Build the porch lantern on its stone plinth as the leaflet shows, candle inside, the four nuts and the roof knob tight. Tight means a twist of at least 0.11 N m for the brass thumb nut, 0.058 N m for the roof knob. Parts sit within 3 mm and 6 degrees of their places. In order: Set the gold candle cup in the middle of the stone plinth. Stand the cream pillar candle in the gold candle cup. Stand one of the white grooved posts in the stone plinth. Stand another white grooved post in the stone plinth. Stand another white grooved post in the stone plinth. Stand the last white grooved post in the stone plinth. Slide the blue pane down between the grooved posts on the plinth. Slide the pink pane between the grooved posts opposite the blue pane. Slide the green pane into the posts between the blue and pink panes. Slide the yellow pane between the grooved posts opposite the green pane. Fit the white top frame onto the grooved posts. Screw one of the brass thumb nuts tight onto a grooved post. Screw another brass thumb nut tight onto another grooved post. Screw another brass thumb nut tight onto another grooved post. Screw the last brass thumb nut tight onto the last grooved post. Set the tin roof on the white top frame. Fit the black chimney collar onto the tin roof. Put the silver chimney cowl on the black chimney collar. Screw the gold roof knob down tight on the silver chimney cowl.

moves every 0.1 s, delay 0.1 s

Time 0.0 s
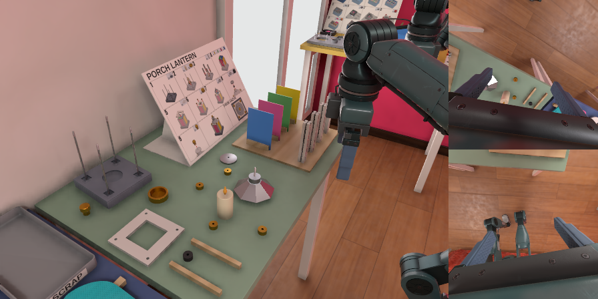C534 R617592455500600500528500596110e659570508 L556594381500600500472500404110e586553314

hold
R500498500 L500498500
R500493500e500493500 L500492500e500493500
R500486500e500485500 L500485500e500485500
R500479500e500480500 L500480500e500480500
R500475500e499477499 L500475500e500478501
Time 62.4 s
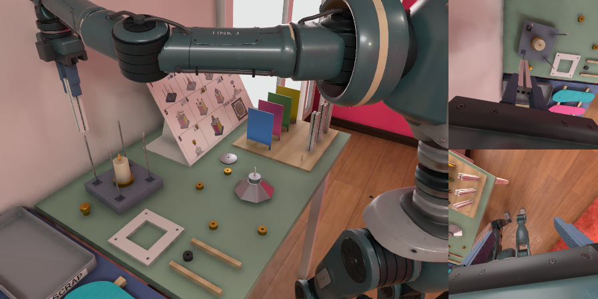C534 R645560476500600500599500515110e711539459 L414583430500600500578500437019e469542381

L500502500
hold
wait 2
L500500500
L500501500
L500502500
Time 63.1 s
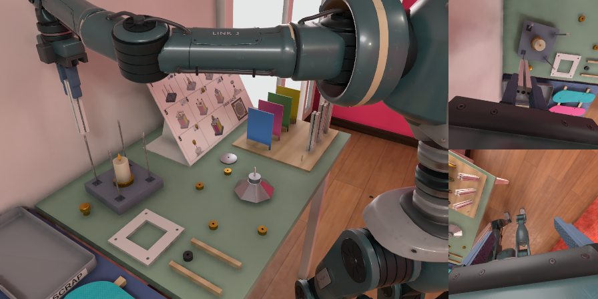C534 R646560476500600500599500515110e711539459 L414584430500600500578500437019e469542381

L500502500
L500502500
L500502500
L500502500
L500502500
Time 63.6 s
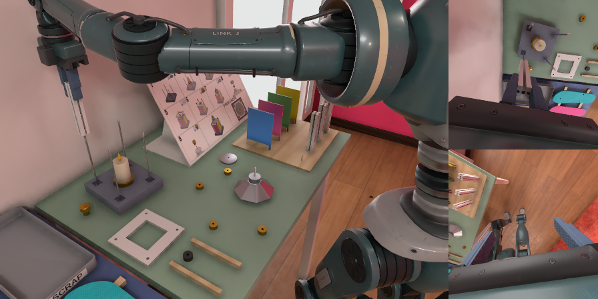C534 R646560476500600500599500515110e711539459 L414585430500600500578500437019e469542381

L500502500
L501502500
L501502500
L500502500
L500502500
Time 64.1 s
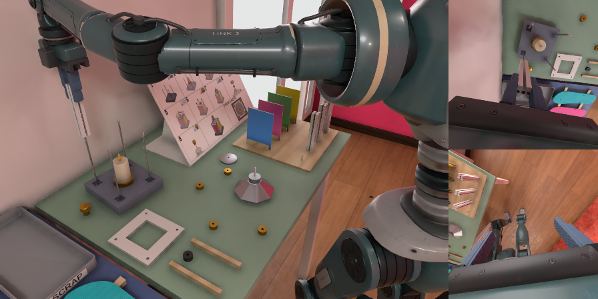C534 R646560476500600500599500515110e711539459 L415586430500600500578500437019e469542380

L500502500
L500502500
L500502500
L500502500
hold
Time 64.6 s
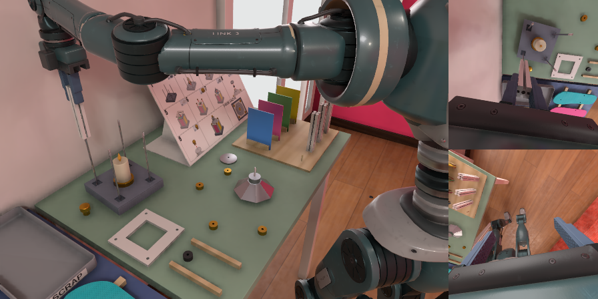C534 R645560476500600500599500515110e711539459 L414587430500600500578500437019e469542380

hold
L500500500
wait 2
L500501500
hold
L500502500
L500503500
L500504500
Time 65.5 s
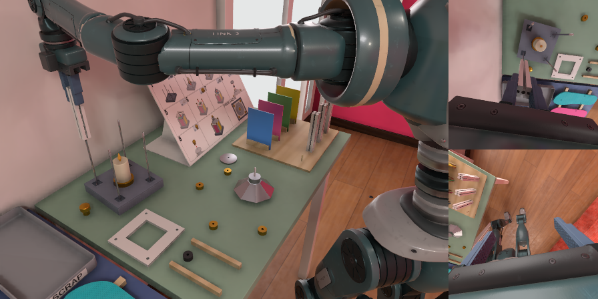C534 R646560476500600500599500515110e711539459 L414588430500600500578500437019e469542380

L500504500
L500503500
L500503500
L500503500
L500503500
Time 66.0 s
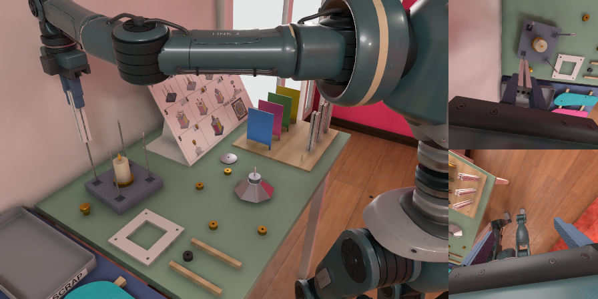C534 R646560476500600500599500515110e711539459 L414590430500600500578500437019e470542380

L500505500
L500506500
L500508500
L500509500
L499511500
